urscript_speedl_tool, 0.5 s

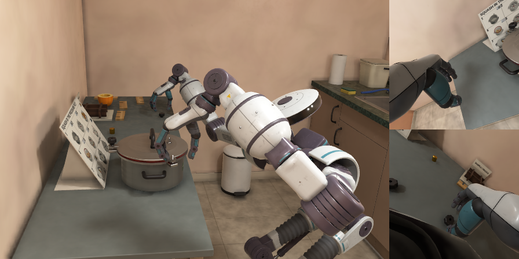R -177 702 2282, 0 100 0, -96 0 -26, 58, tips 21 19 153, 34 97 155, 9 97 155. L -32 483 1097, 0 100 0, 98 0 18, 55, tips 21 -20 153, 33 -96 154, 9 -96 154. Base. Camera 762, 1 34 94, 100 -4 0

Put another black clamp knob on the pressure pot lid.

speedl(in_tool([-0.001, -0.001, 0.054, 0.00, 0.00, 0.00]), a=5) # right
rq_move(131) # right
set_thumb([0.000, 0.000, 0.000]) # right
set_index([0.000, 0.000, 0.000]) # right
set_middle([0.000, 0.000, 0.000]) # right
speedl(in_tool([0.000, 0.000, 0.000, 0.00, 0.00, 0.00]), a=5) # left
rq_move(136) # left
set_thumb([0.000, 0.000, 0.000]) # left
set_index([0.000, 0.000, 0.000]) # left
set_middle([0.000, 0.000, 0.000]) # left
set_base([0.000, 0.000, 0.000])
